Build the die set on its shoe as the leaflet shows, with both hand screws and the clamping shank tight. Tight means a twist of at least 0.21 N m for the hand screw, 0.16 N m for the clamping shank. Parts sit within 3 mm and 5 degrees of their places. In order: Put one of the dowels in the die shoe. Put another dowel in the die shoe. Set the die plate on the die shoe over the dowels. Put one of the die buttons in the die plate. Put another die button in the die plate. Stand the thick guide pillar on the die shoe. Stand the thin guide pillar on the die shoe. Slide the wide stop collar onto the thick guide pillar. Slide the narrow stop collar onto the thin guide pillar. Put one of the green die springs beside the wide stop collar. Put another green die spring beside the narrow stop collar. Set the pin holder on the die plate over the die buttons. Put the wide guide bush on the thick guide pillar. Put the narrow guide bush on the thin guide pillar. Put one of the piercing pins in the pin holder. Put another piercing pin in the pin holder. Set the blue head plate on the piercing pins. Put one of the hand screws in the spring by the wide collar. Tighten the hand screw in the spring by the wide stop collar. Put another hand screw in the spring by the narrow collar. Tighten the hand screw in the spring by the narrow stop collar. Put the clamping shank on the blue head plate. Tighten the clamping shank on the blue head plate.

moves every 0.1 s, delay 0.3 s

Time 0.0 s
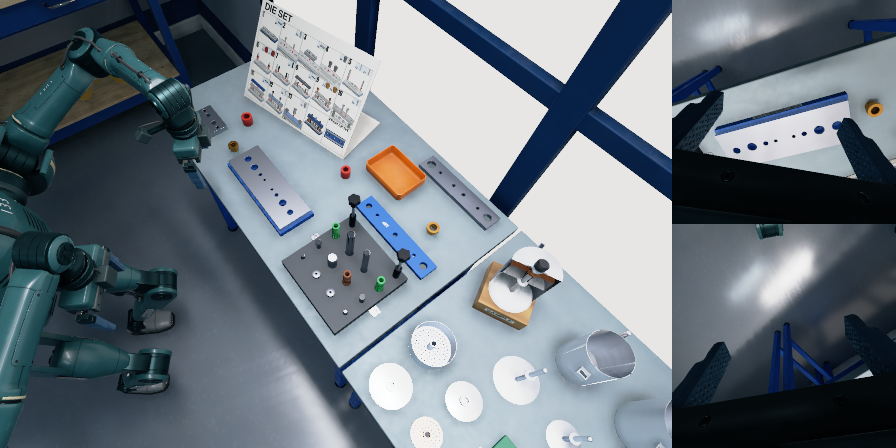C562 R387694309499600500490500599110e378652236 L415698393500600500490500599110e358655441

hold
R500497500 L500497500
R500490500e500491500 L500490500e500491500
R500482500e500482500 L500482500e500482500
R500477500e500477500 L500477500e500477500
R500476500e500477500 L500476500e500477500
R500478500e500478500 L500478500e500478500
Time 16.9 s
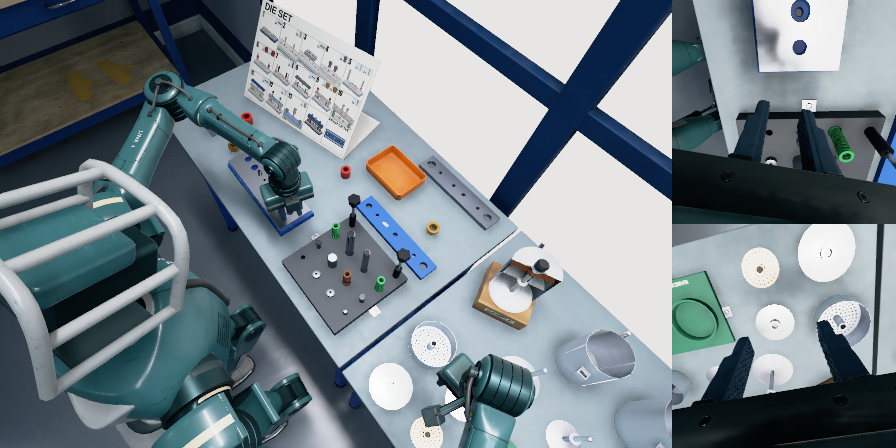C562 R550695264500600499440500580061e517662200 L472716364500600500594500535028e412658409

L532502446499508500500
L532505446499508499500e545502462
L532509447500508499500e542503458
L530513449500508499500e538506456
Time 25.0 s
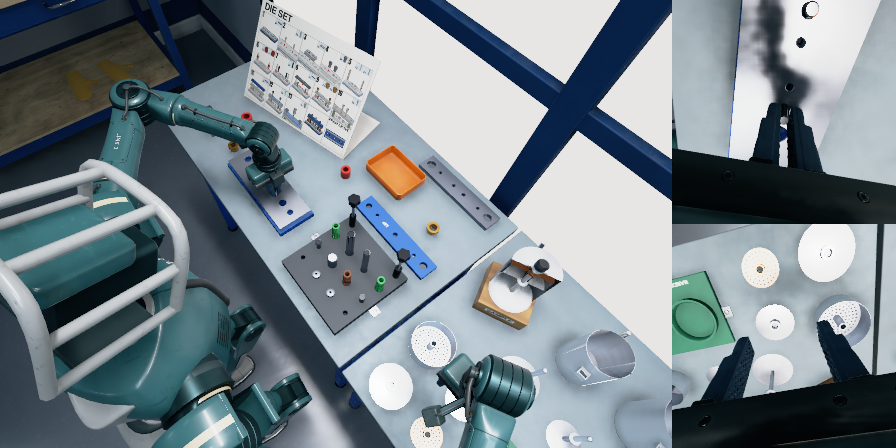C562 R550695264500600499440500580061e517662200 L455732396500600500581500558008e382667414

L499505500
hold
hold
L500500500500500500500
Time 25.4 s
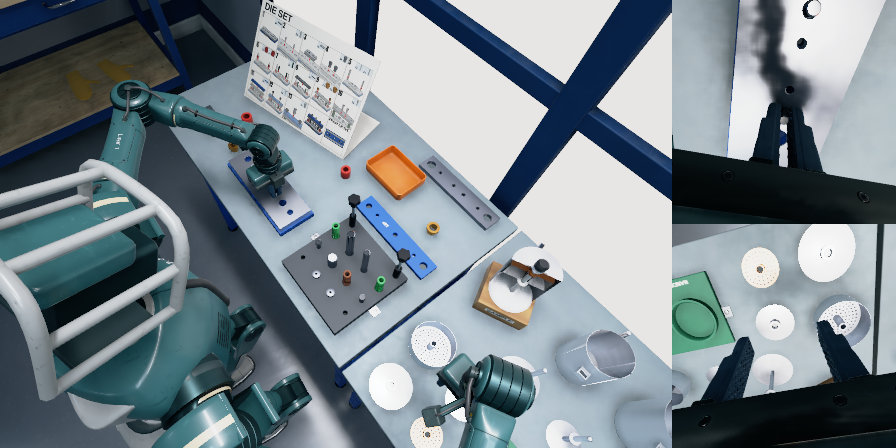C562 R550695263500600500440500580061e517662200 L455733396500600500581500558008e382668414

hold
hold
hold
L500500500500500500514
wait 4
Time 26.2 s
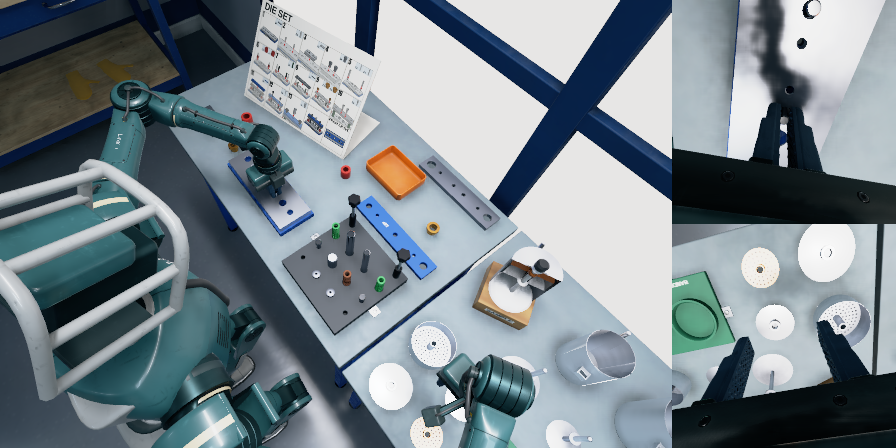C562 R550695264500600499440500580061e517662200 L455733396500600500581500558009e382668414

hold
L500495500
L499490501500500500540
L497485504500500500540
L493484509500500500540
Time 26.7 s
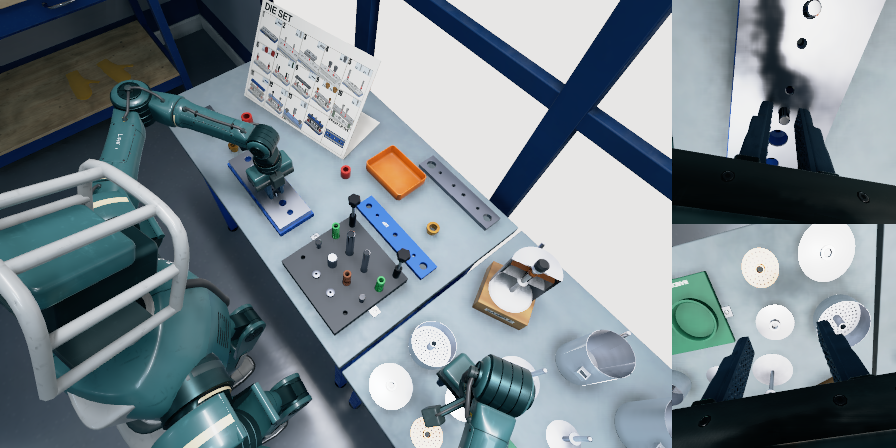C562 R550695264500600499440500580061e517662200 L455733396500600500581500558022e382668414

L484487521500499500540
L474491533500499500536
L466496542
L464500547
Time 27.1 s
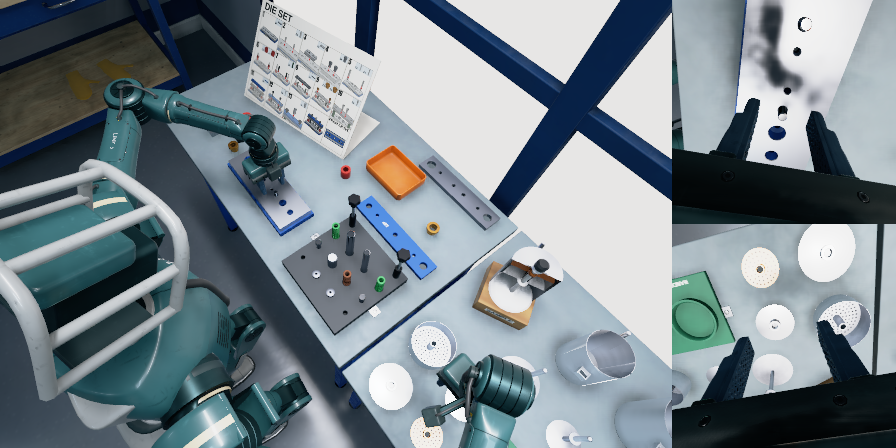C562 R550695264500600500440500580061e517662200 L453727399500600500581500558050e380667414

L462502549
L462503549500500501500
L462504549
L462504549
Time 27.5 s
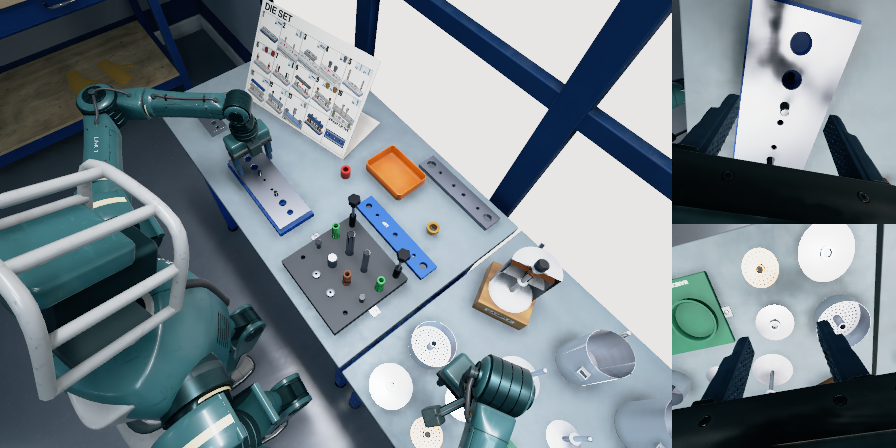C562 R550695264500600500440500580061e517662200 L437726420501600500581500559082e361669410

L462505548
L462505549
L462506549
Re500500501 L463506548e500497500
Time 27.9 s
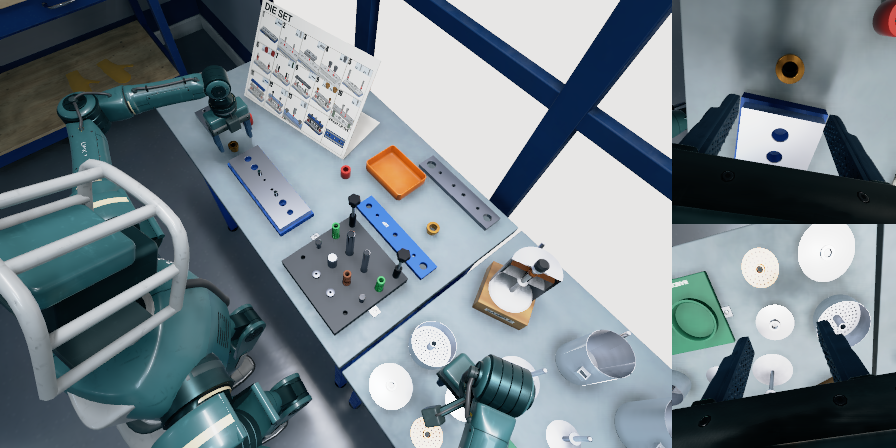C562 R550695264500600500440500580061e517662200 L422727439500600499581500559082e354671408

L466505544501499500500
L472503538
L480504527
L488502517
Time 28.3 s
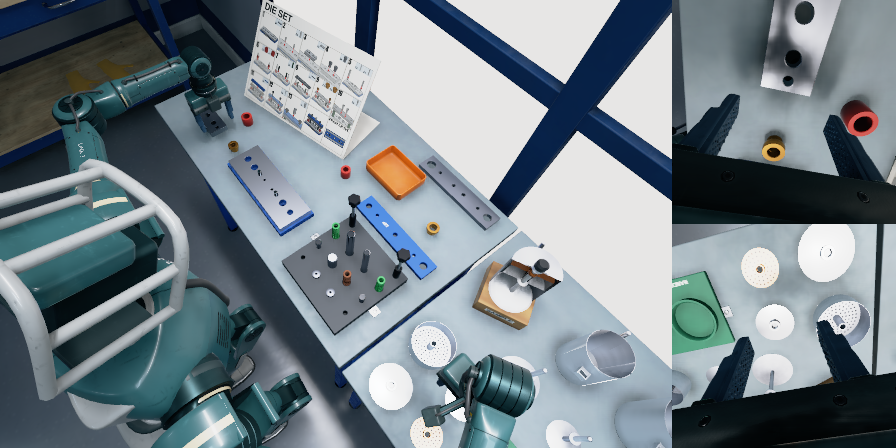C562 R550695264500600500440500580061e517662200 L406730459500600499581500559082e352671407

L496501508
hold
hold
L500500500
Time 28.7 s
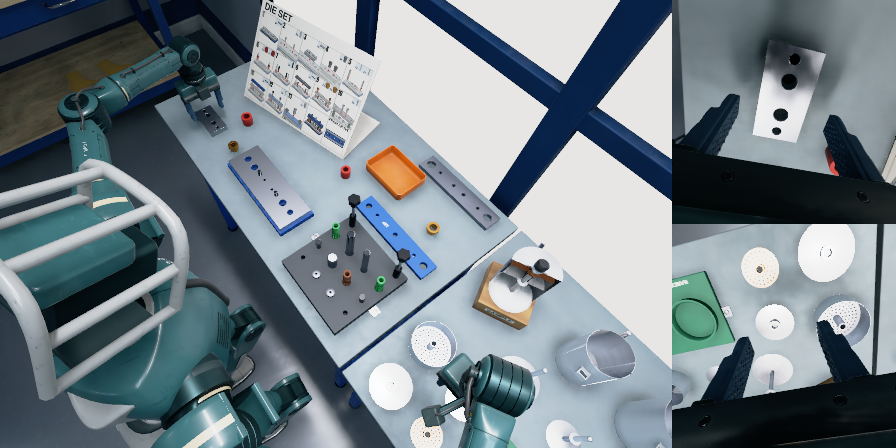C562 R550695264500600499440500580061e517662200 L398731470500600500580500560082e355671408

hold
L500505500
L500512499
L500519499
L500521500
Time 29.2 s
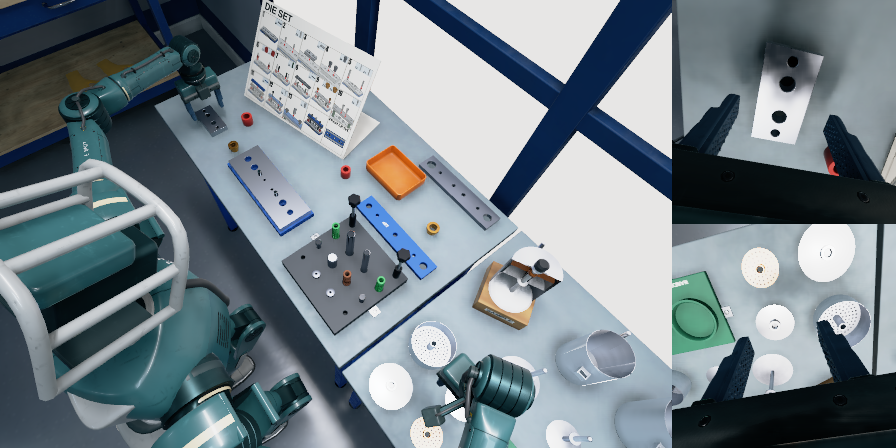C562 R550695264500600499440500580061e517662200 L398731470500600500580500560082e355671408

L500518500
L500512500
L501507500
L501504500
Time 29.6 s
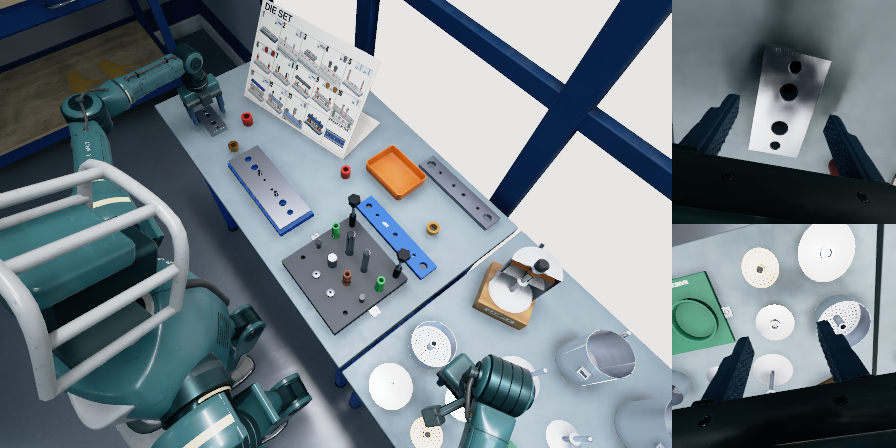C562 R550695264500600499440500580061e517662200 L398738470500600500580500560082e355672408

L500502500
hold
L500500500500500500460
L500500500500500500460
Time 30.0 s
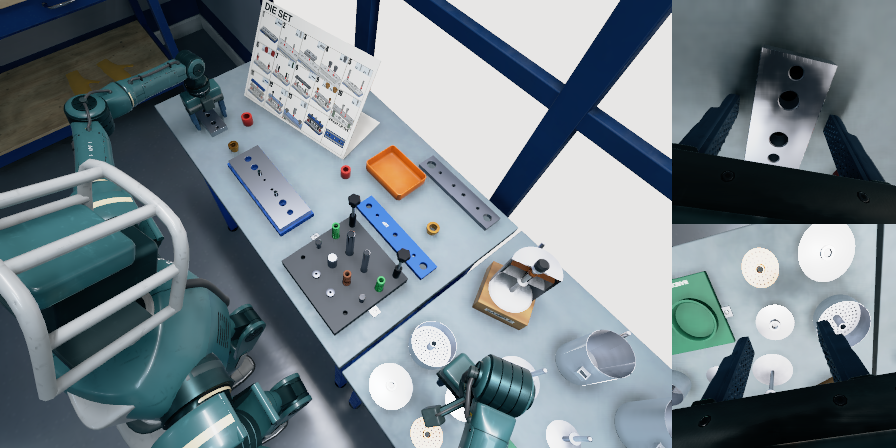C562 R550695264500600499440500580061e517662200 L398742470500600500580500560082e356673409

L500500500500500500460
L500500500500500500460
L500500500500500500460
L500500500500500500490
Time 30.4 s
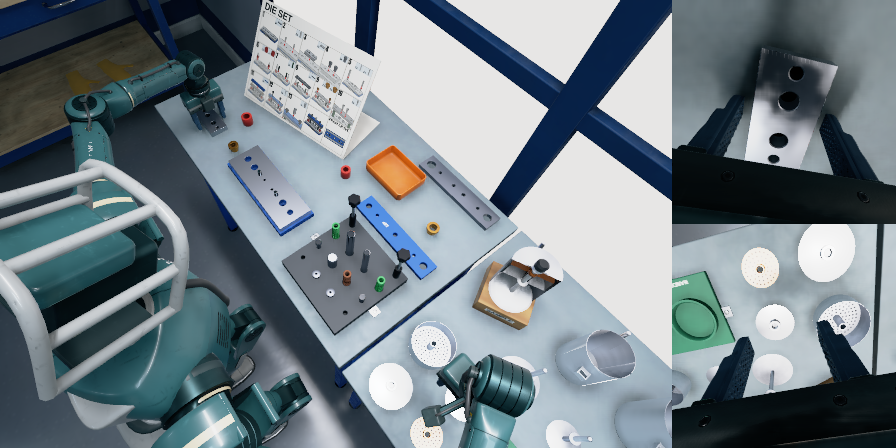C562 R550695264500600499440500580061e517662200 L398742470500600500580500560065e356673408

L500500500500500500490
L500500500500500500490
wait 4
L500493500
L501486499500499500500
L504479495500493500500
L506476490500485500500
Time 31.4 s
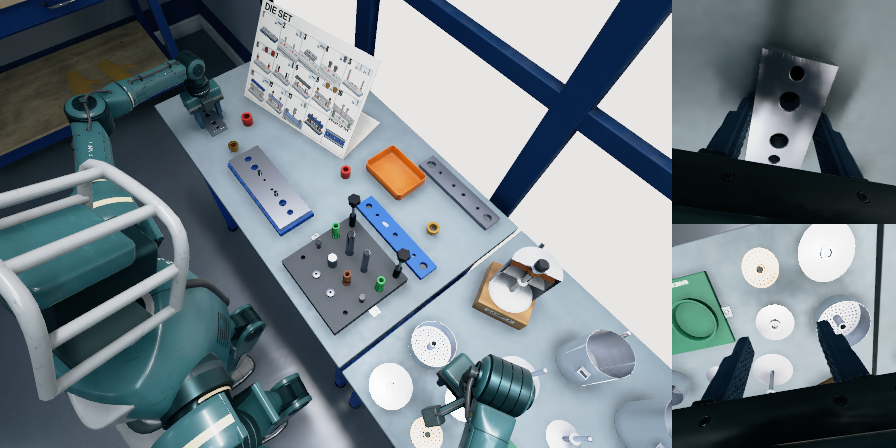C562 R550695264500600499440500580061e517662200 L398742470500600500580500560055e356673408

L510475484500475500500
L513478479500467500500
L515482476501462500500
L514485475501460500500
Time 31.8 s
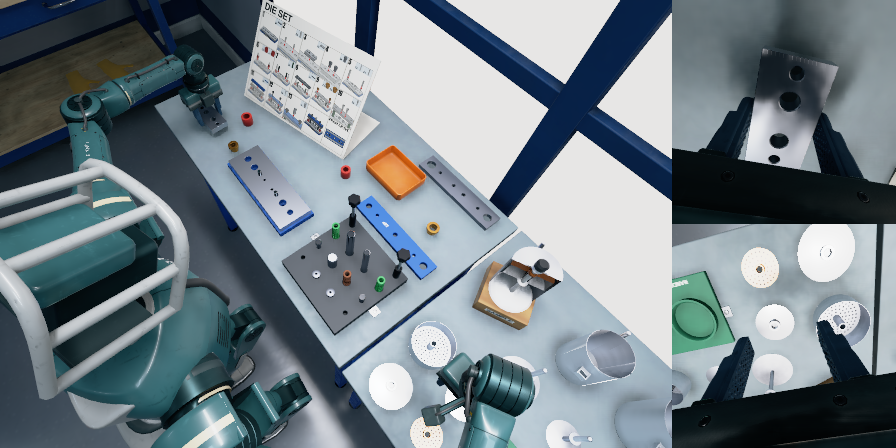C562 R550695264500600499440500580061e517662200 L399736467500600500573500568055e354672408

L515487473500459499500
L517488471500459499500
L519489469499459500500
L520490467500459500500
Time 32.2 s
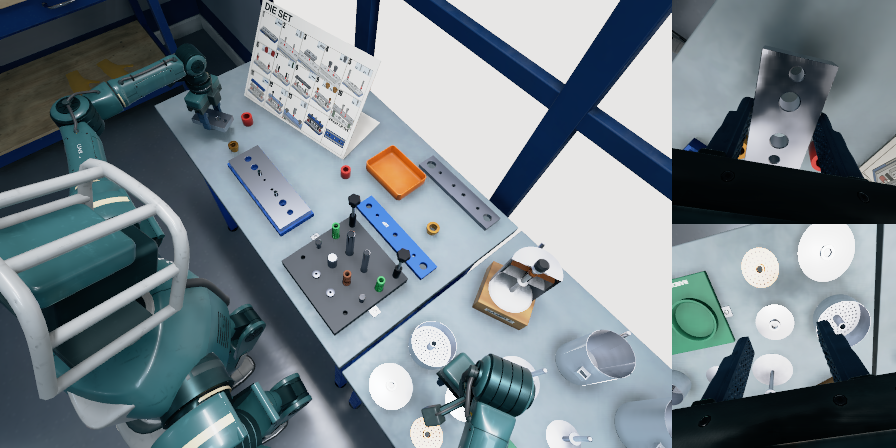C562 R550695264500600499440500580061e517662200 L405729458499600501528500596055e350671406

L520491466500460500500
L520492465500460499500
L521493464500460499500
Re499500500 L521494463500459500500e506495503
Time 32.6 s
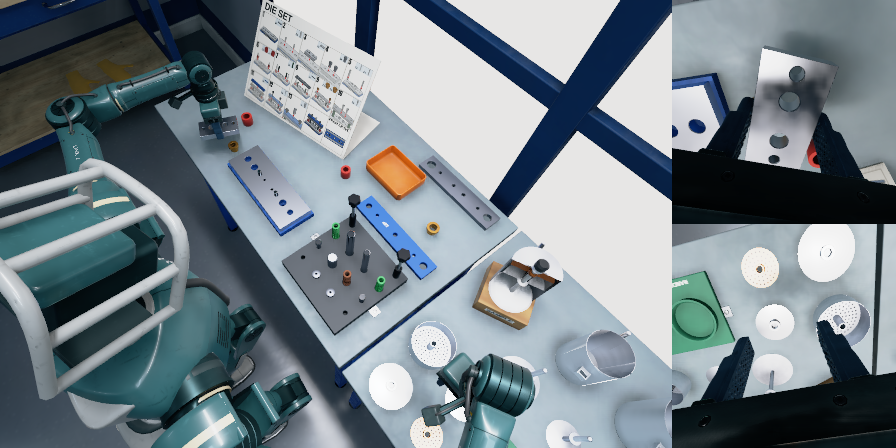C562 R550695264500600499440500580061e517662200 L413725445500600500468500595055e349671405

L522495463500459500500
L522496464500460499500
L521498465499460499500
L520498466500459499500
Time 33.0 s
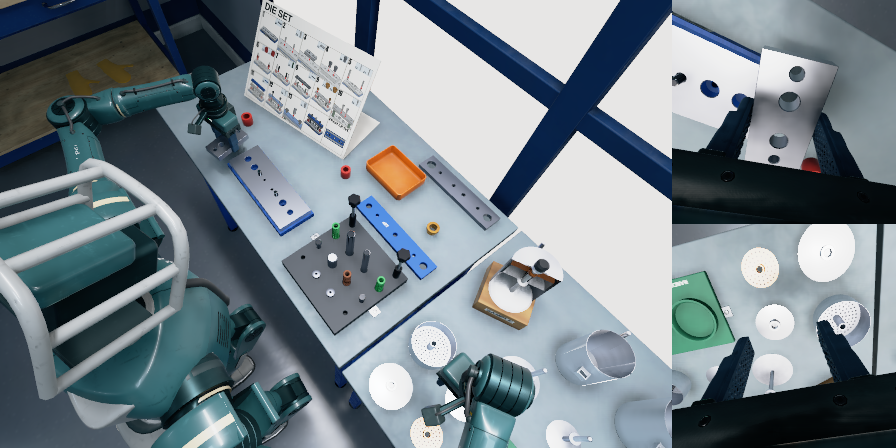C562 R550695264500600499440500580061e517662200 L422723428499600501416499554055e351670406

L519499467500459500500
L519500468500460500500e519495507
L518501469500463500500e519495507
L516502472500468499500e518494505
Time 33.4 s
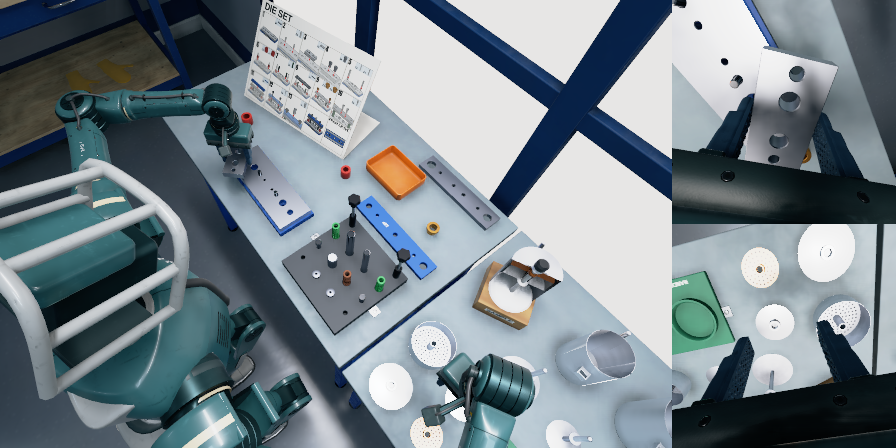C562 R550695264500600499440500580061e517662200 L430723414500600500400500504055e355669408

L512504479500477499500
L507503487500486500500
L503501494500493500500
hold
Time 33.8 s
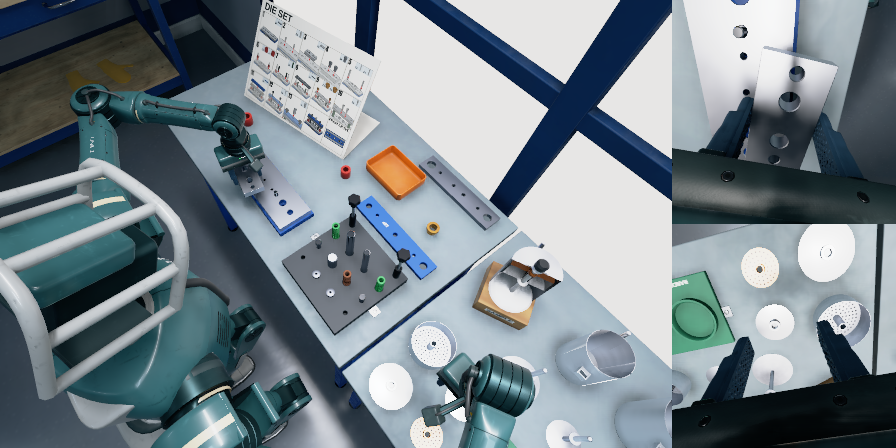C562 R550695264500600499440500580061e517663200 L438725400500600500414500448055e364667411

hold
L500497500
hold
L502498501
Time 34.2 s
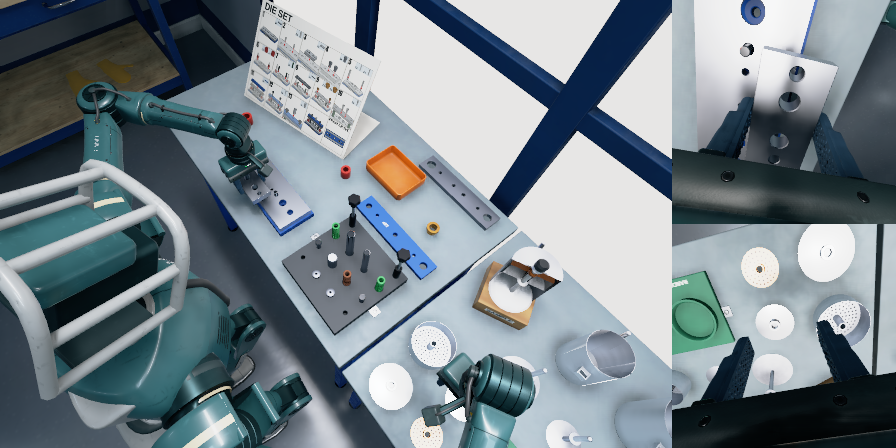C562 R550695264500600499440500580061e517662201 L440726398500600500419500441055e366667412

L506499504
L511501508
L517501512499501500500
L518501512
L515500510500501499500
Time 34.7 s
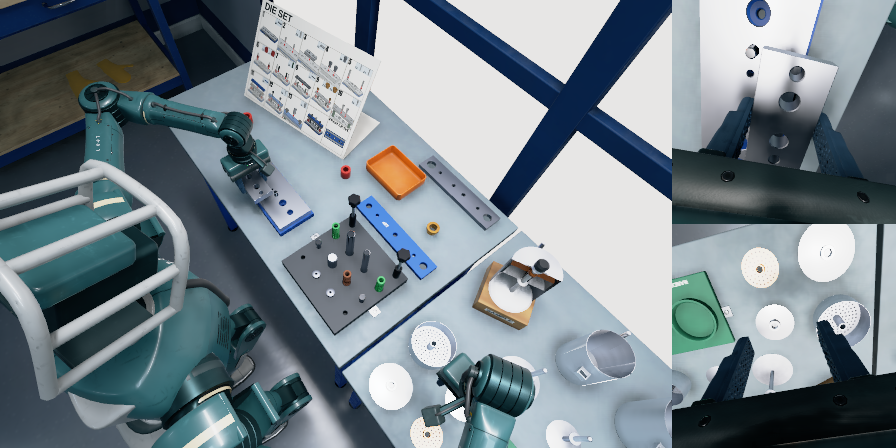C562 R550695264500600499440500580061e517662200 L441726399500600500419500441055e367667412

L510500506
L505500503
L502500501
hold
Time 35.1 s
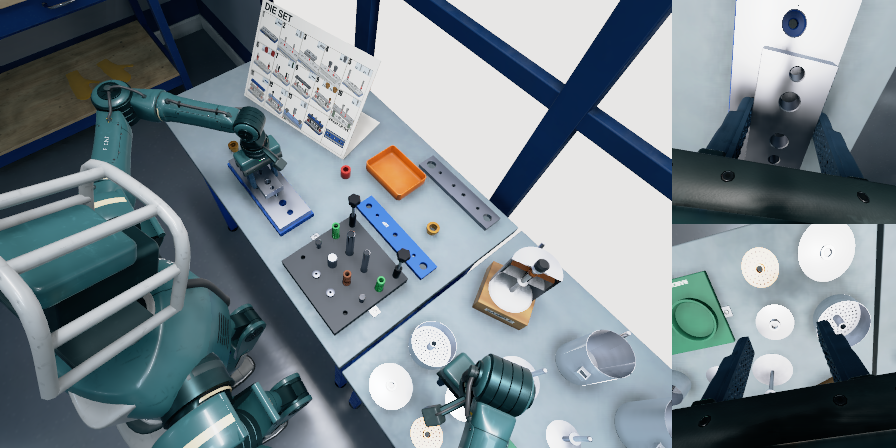C562 R550695264500600499440500580061e517662201 L448728404500600499418500442055e373667413

L500498500
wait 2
L500498500
L500500500
L500502499
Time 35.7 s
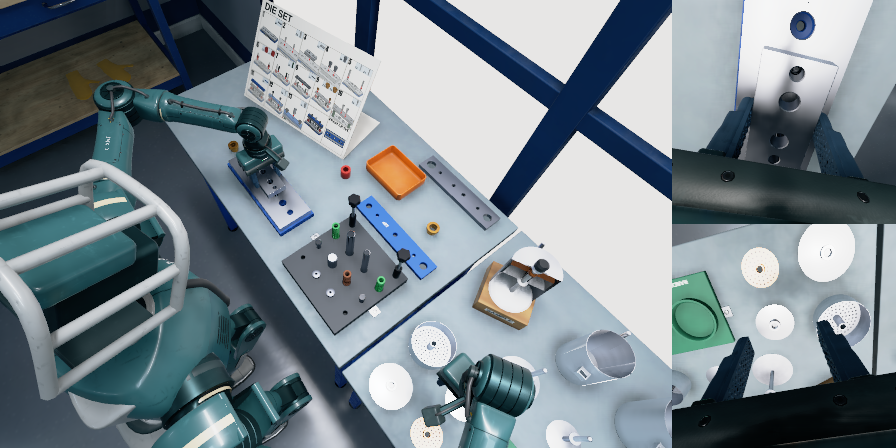C562 R550695264500600499440500580061e517662200 L449729405501600499418500442055e374667413

L500503499
L500502499
L500502500
L500502500
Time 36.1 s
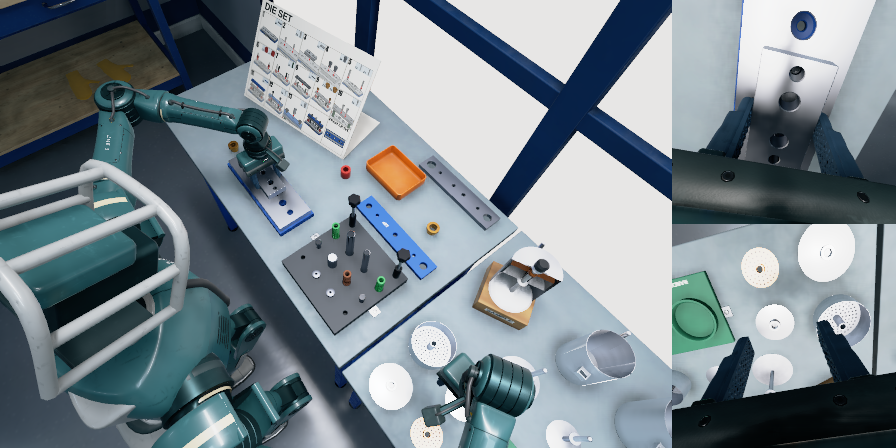C562 R550695264500600499440500580061e517662200 L449730405501600499418500442055e374668413

L500502500
L500502500
L500502500
L500502499
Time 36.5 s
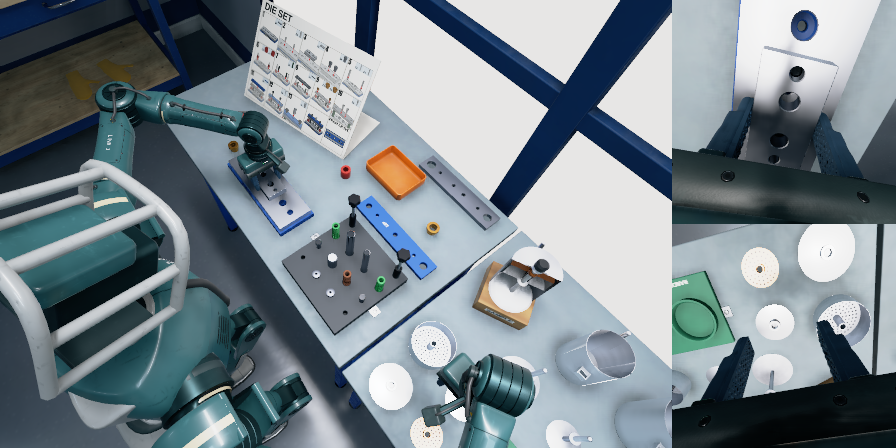C562 R550695264500600499440500580061e517662200 L449732405501600499418500442055e374668414

L500502499
L500501499
hold
hold
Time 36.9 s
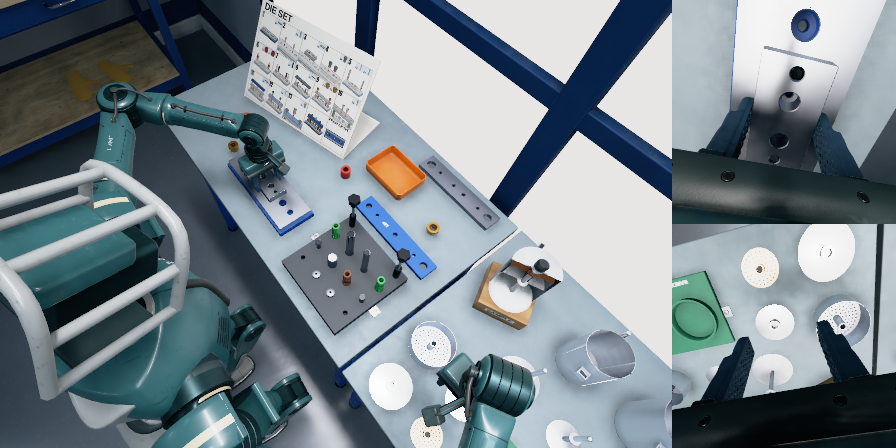C562 R550695264500600499440500580061e517662200 L449734405501600500419500442055e374669414

L500498500
hold
hold
hold
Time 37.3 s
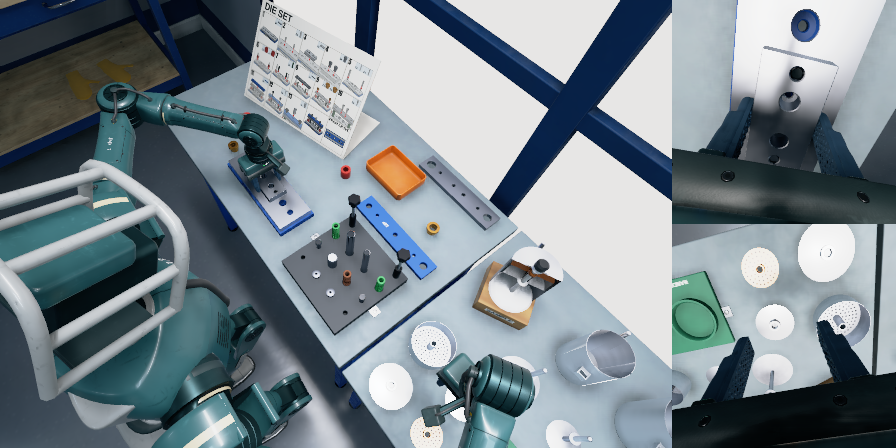C562 R550695264500600499440500580061e517662200 L449734405501600499419500442055e375669414

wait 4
L500500500500500500513
hold
hold
hold
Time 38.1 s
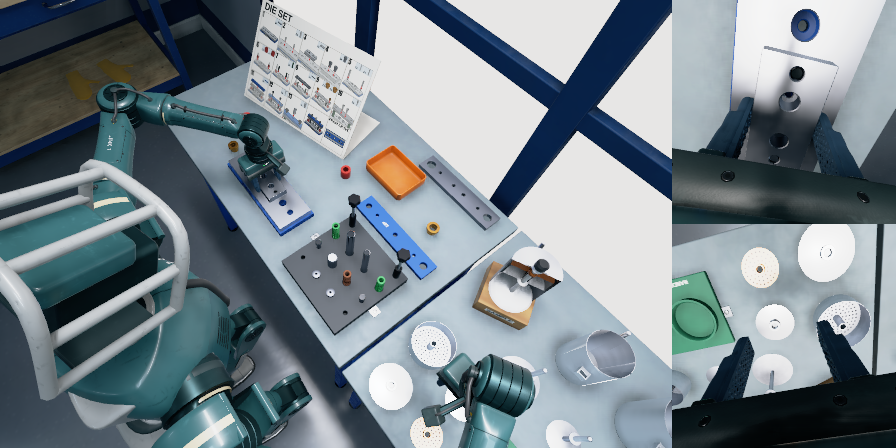C562 R550695264500600499440500580061e517662200 L449734405501600499418500442055e374669414

hold
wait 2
L500499500
L500495500
L500489499500500500470
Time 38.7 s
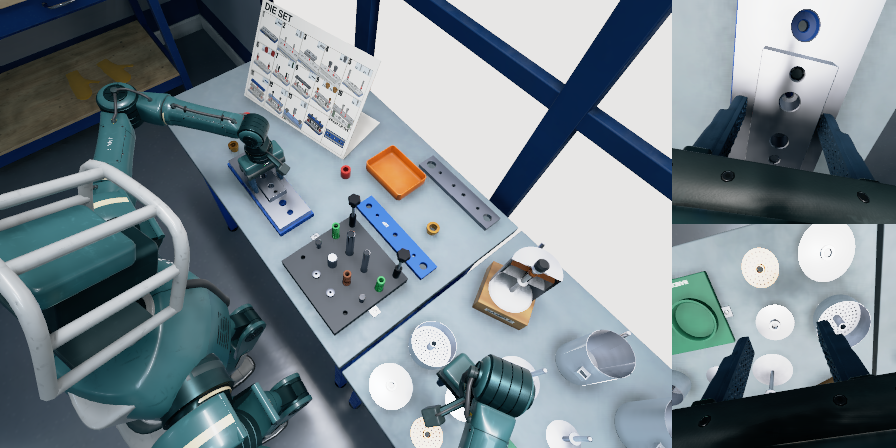C562 R550695264500600499440500580061e517662200 L449734405501600499418500442068e374669414

L501482497500504500500
L502478494500509500500
L504480487500518500500
L506484480500528500500
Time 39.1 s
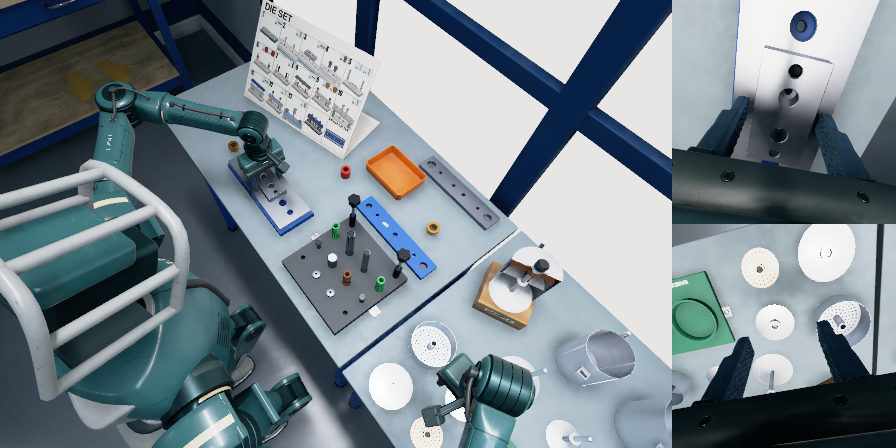C562 R550695264500600499440500580061e517662200 L449731404501600499418500443061e374669414

L508488476500536500500
L509490476500539501500e516493501
L510492476500541501500e518493501
L510494475500541500500e519494500
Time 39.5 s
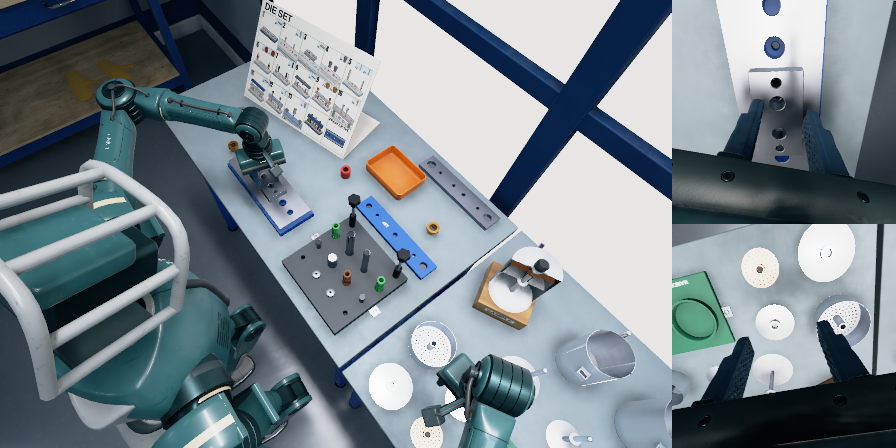C562 R550695264500600499440500580061e517662200 L451723398501600499404501472038e376666414

L510496474500540500500
L512496473500541500500
L513496472499541500500
L513497472499541500500
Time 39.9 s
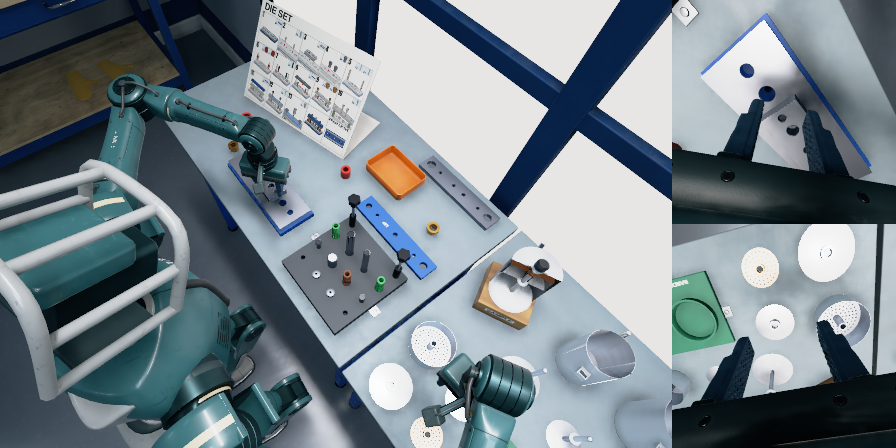C562 R550695264500600499440500580061e517662201 L456720386500600500408500538038e386663414

L514498472500540500500e528496496
L515499471500540500500e529495495
L515499471500540500500
L516501471500541500500
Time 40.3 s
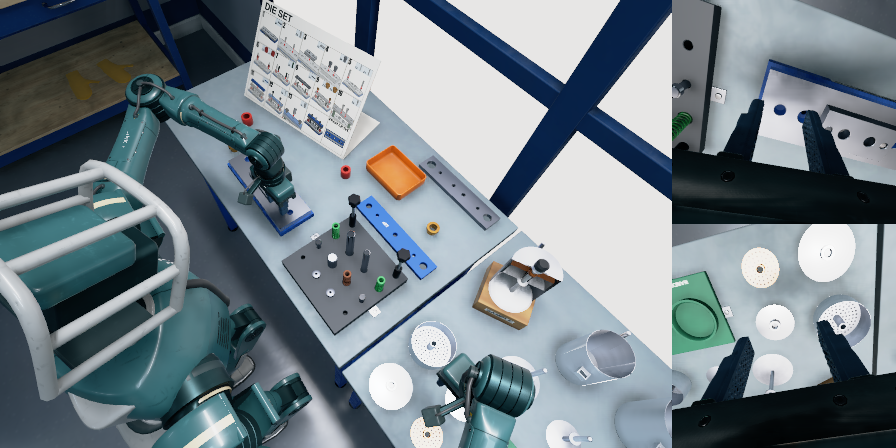C562 R550695264500600499440500580061e517662201 L461718375500600499440500580038e394663414

L516502472500541500500
L516503473500541500500
L516504474500540500500e528500489
L516504475500541500500
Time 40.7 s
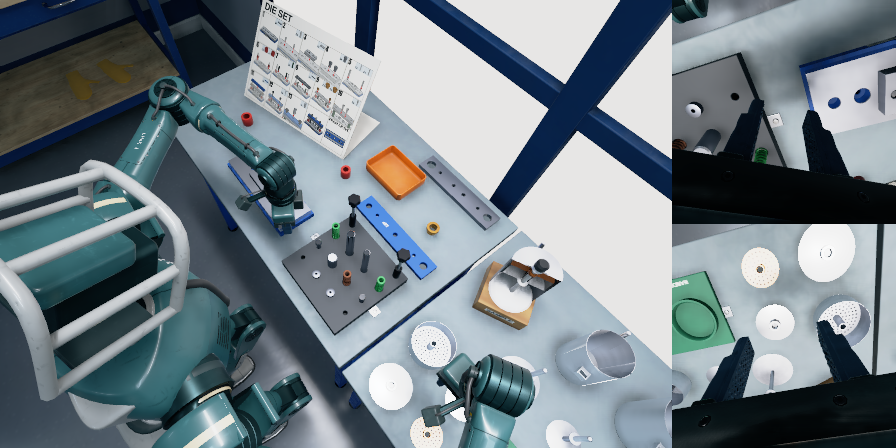C562 R550695264500600499440500580061e517663201 L467718363499600500497500600038e407662411

L516505476500541499500
L515506477499541499500
L515508479499541500500
L515509479500540500500
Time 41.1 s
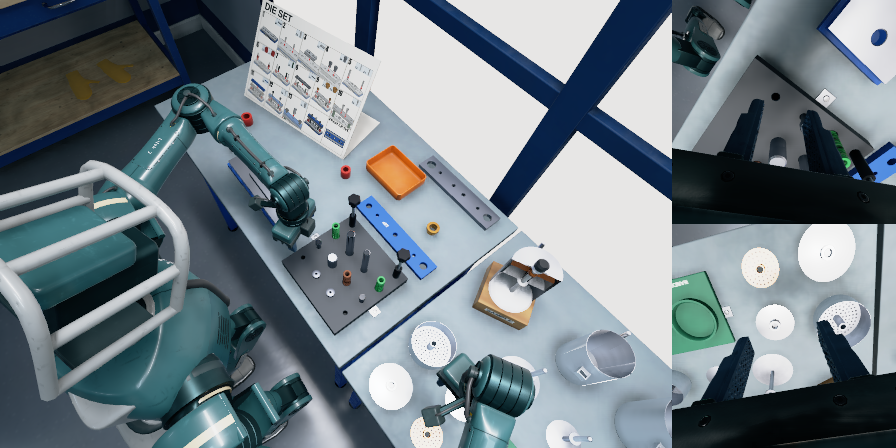C562 R550695264500600499440500580061e517663201 L474720352499600501554500584038e420663406

L515512480500537500500e521506486
L514514483500532500500e518505487
L510515488500522500500
L505514493500512499500
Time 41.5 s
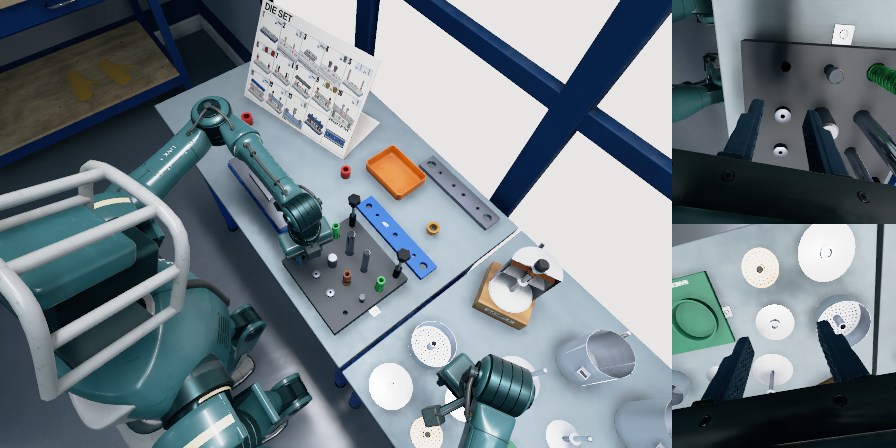C562 R550695264500600499440500580061e517662201 L481724342500600500595500532038e433667399

L502508497500505499500
hold
hold
hold
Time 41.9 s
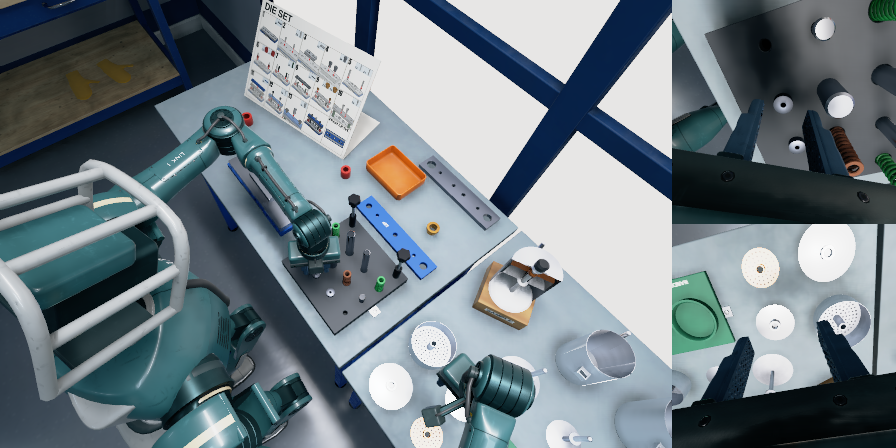C562 R550695264500600499440500580061e517662200 L484730338500600500599500511038e436669396

L500506500
L500512500
L500515500
L500513500
L500509500
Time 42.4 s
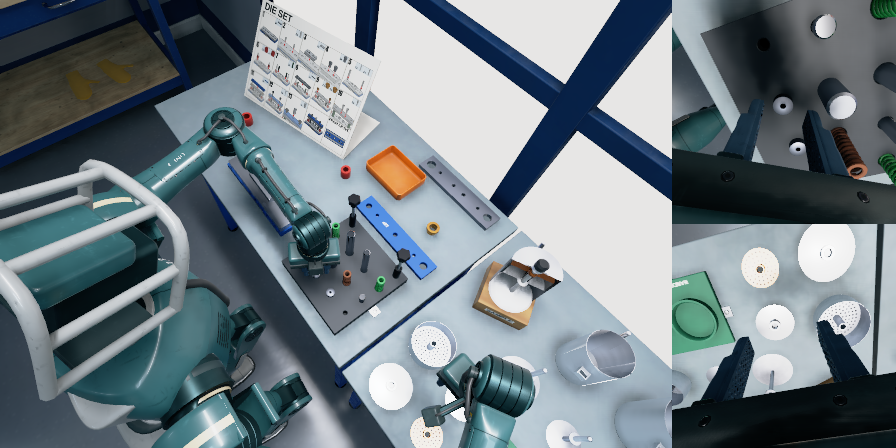C562 R550695264500600499440500580061e517662200 L484731338500600500599500510038e436670396

L499506500
hold
L500501500
hold
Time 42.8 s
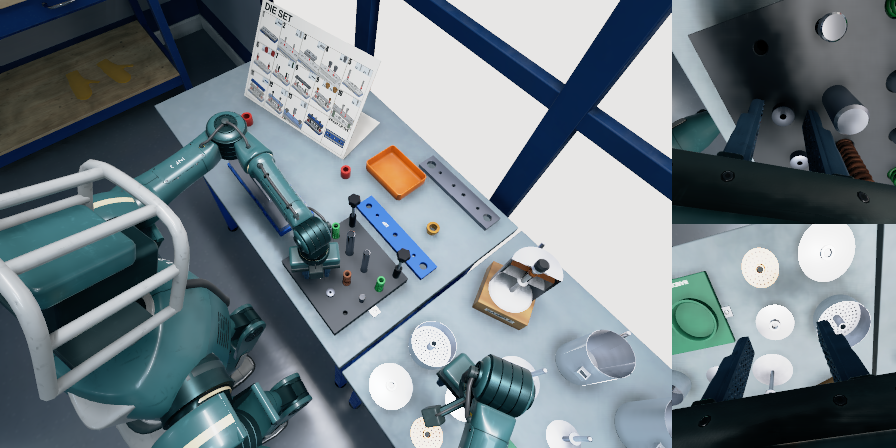C562 R550695264500600499440500580061e517662200 L484736338500600500599500510038e437673396

L500500500500500500461
hold
hold
hold
hold
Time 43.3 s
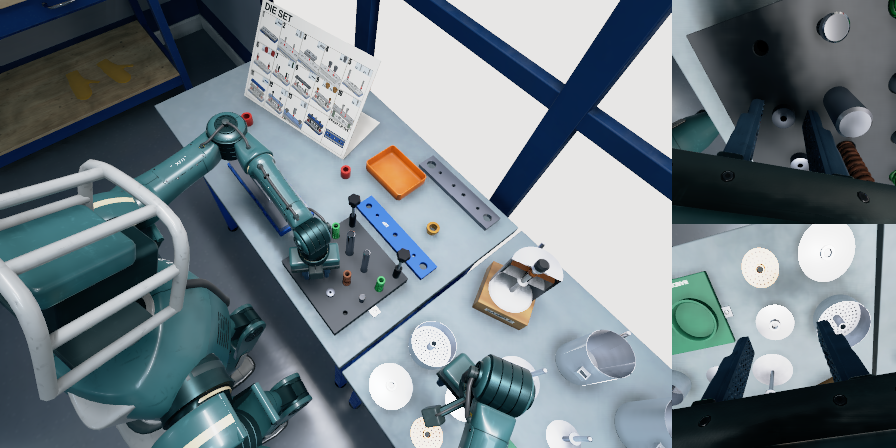C562 R550695264500600499440500580061e517662200 L484737338500600500599500510037e437673396

hold
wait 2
L500493500
L500484500
L499476501
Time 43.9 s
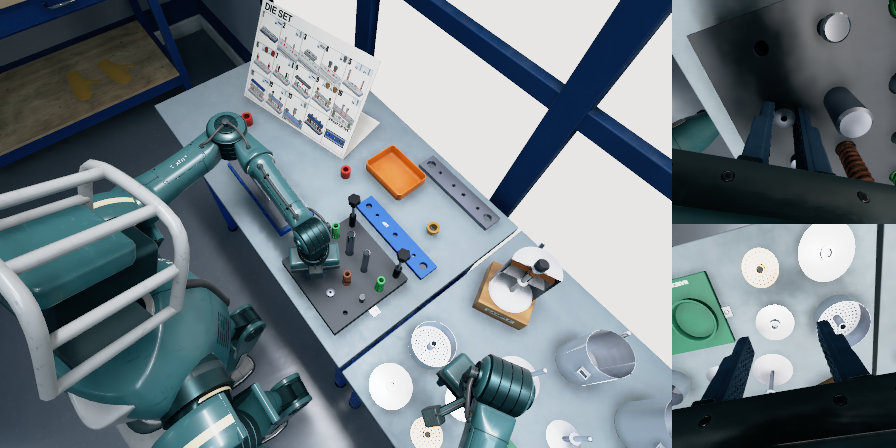C562 R550695264500600499440500580061e517662200 L484737338500600500599500510019e437673396

L497472505500499500500
L489471519500495500500
L480474533500491501500e468483522
L473479545500489501500
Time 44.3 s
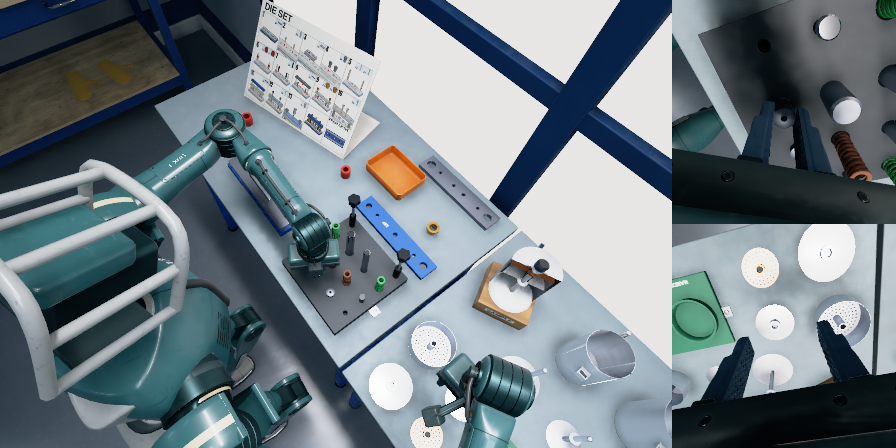C562 R550695264500600499440500580061e517662200 L484731338500600500599500510019e436670396

L470485552500488500500
L469490556500488500500
L469494557500489501500
L469498558500489501500e442502514
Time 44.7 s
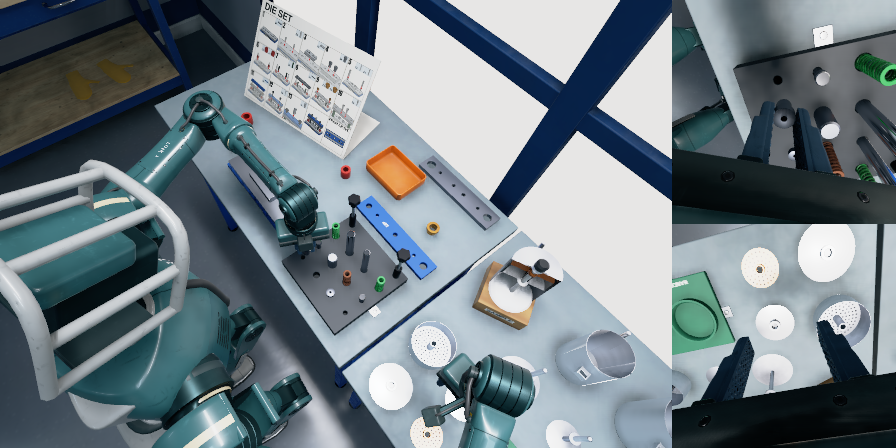C562 R550695264500600500440500580061e517663201 L477720351500600500598500522019e424664404

L469501557500489501500e444503509
L470504557500489500500e448506504
L470507557501489500500e450508501
L473509553501489500500e459507498
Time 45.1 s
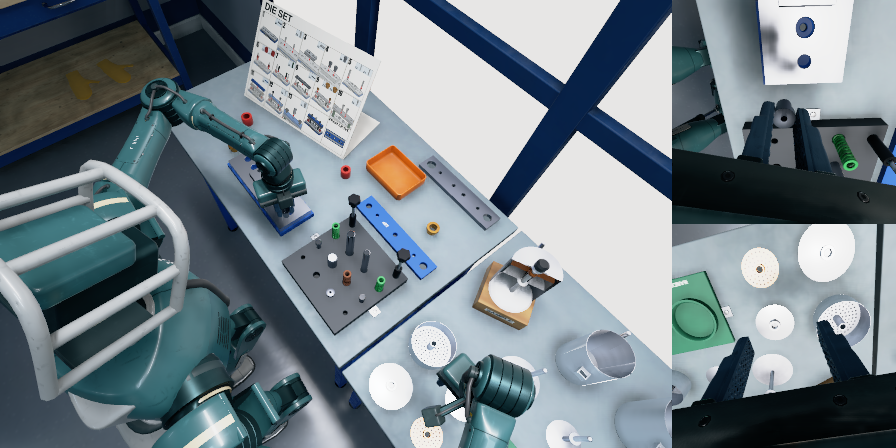C562 R550695264500600500440500580061e517663200 L463717375500600500593500538019e398665413

L477509546501490501500e468505497
L484507533500493501500
L490504520500496500500
L496502509
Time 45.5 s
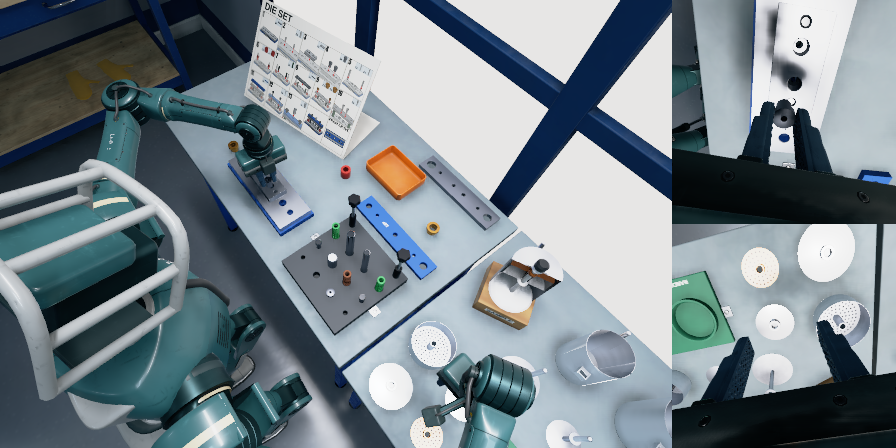C562 R550695264500600500440500580061e517662200 L451719399500600500585500553019e377668414

L499501503
hold
hold
hold
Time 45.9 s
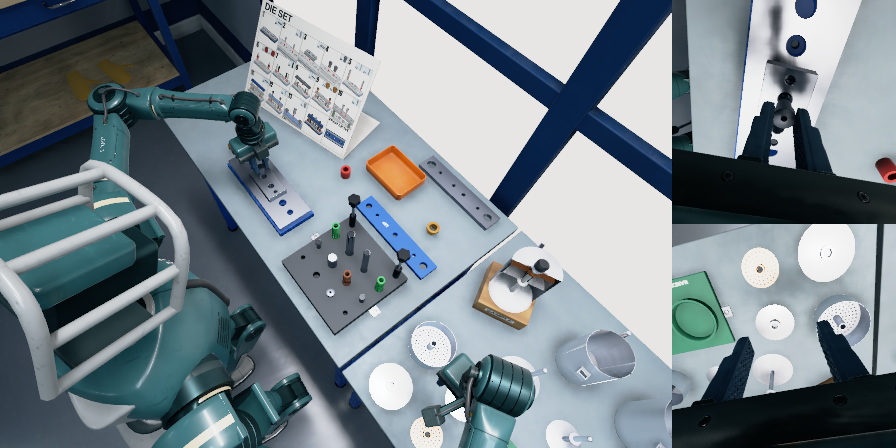C562 R550695264500600500440500580061e517663200 L446721409500600500581500559019e370669413

L500502499
L500504499
L500505500
L501505500
L501505500
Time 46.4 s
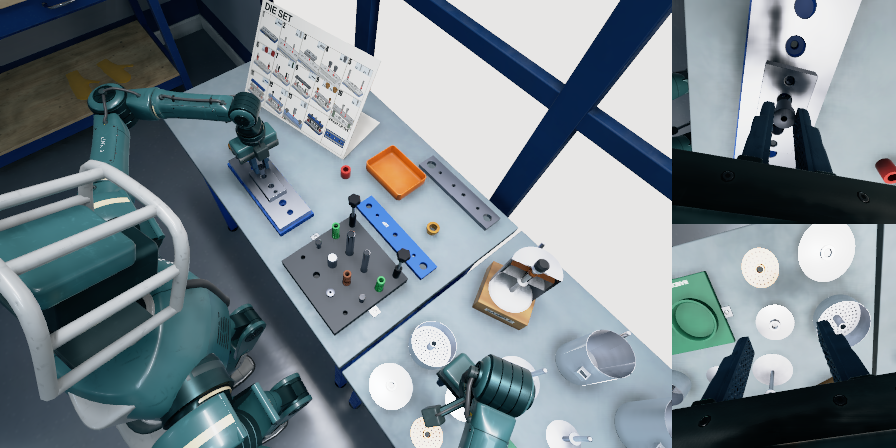C562 R550695264500600499440500580061e517662201 L446722409500600500581500559019e370669413

L500505500
L500504500
L500504500
L500504499
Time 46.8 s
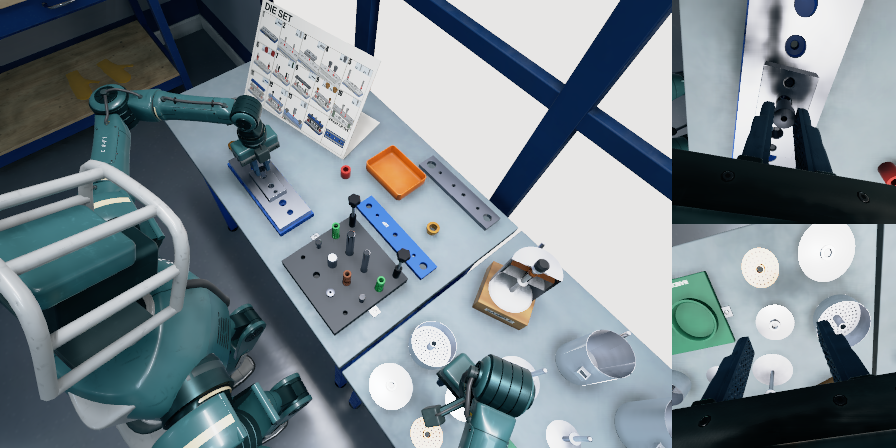C562 R550695264500600499440500580061e517662201 L446724409500600500581500559019e371670413

L500504500
L500504500
L500505500
L500505500
